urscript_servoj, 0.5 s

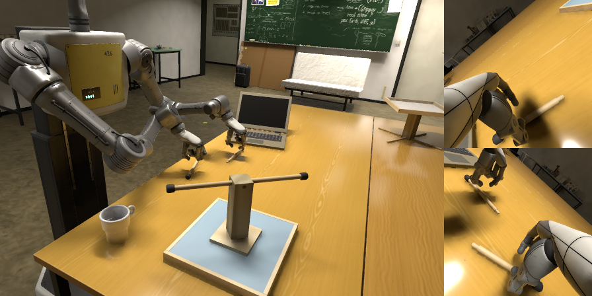R joints 49 -12 -95 95 9 -97 95, 327 288 49, -1 0 -100, 94 35 0, 15, tips 16 29 122, 18 73 123, 7 47 80, -11 43 71. L joints -19 38 13 122 37 -67 8, 415 530 48, 0 0 -100, -100 -6 0, 15, tips 16 -29 122, 18 -73 123, 7 -47 80, -11 -44 71. Torso joints 709. Base. Camera 997 -680 612, -44 81 -39, 87 50 5
servoj([0.8470, -0.2171, -1.6509, 1.6613, 0.1590, -1.7003, 1.6515]) # right
rq_move(218) # right
set_thumb([0.016, 0.029, 0.122]) # right
set_index([0.018, 0.073, 0.123]) # right
set_middle([0.007, 0.047, 0.080]) # right
set_ring([-0.011, 0.043, 0.071]) # right
servoj([-0.3388, 0.6666, 0.2339, 2.1258, 0.6520, -1.1730, 0.1454]) # left
rq_move(218) # left
set_thumb([0.016, -0.029, 0.122]) # left
set_index([0.018, -0.073, 0.123]) # left
set_middle([0.007, -0.047, 0.080]) # left
set_ring([-0.011, -0.044, 0.071]) # left
set_torso([0.709])
set_base([0.000, 0.000, 0.0000])

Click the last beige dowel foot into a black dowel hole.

servoj([0.8867, -0.2116, -1.7019, 1.6407, 0.1944, -1.6584, 1.7182]) # right
rq_move(220) # right
set_thumb([0.017, 0.029, 0.122]) # right
set_ring([-0.011, 0.043, 0.070]) # right
servoj([-0.3400, 0.6464, 0.2167, 2.0960, 0.6334, -1.1422, 0.1272]) # left
rq_move(219) # left
set_thumb([0.017, -0.029, 0.122]) # left
set_index([0.018, -0.072, 0.123]) # left
set_middle([0.007, -0.047, 0.079]) # left
set_ring([-0.011, -0.044, 0.072]) # left
set_base([0.000, 0.000, -0.0001])
